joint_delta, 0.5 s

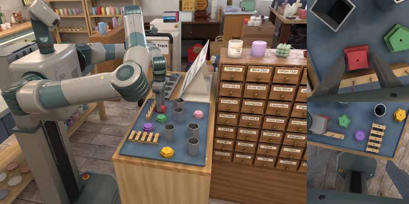R joints 99 4 -61 105 -73 115 -73, 439 55 303, 0 0 -100, 0 -100 0, 128. L joints 77 49 -80 123 83 -95 65, 504 229 34, 0 0 -100, -15 -99 0, 59. Torso joints 677. Camera 703 -872 715, -18 85 -50, 98 18 -6

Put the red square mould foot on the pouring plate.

R499502500503501500501500 L501500501500503499500472
